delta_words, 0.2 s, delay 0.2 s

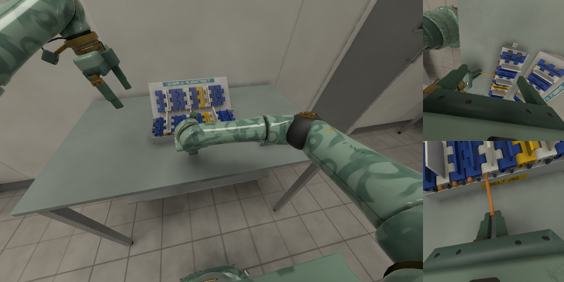R -82 439 397, -13 82 56, 98 1 21, 10. L -278 214 412, 20 98 4, -19 -1 98, 110. Base. Head -11 46. Camera 1342, 0 72 70, 100 0 0

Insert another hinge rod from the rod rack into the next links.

R left 2 away 9 tipaway 0 close 10 L right 0 B500500500 E501500
